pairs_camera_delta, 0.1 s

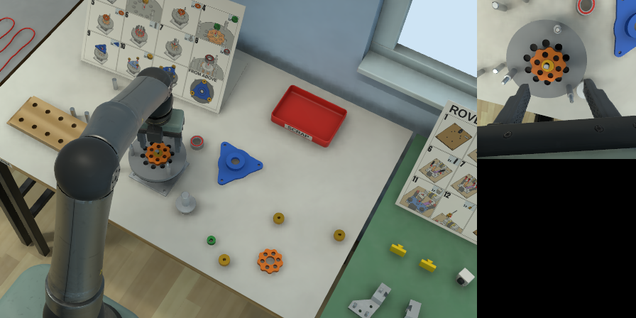R -180 -34 1569, -3 51 86, 99 12 -4, 70. Base. Camera 2303, 3 -52 -86

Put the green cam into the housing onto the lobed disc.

position x=+26 y=+24 z=-29 rotation rx=+0.0 ry=-1.9 rz=-2.7 | base forward=+0 left=+0 turn_left=+0.0
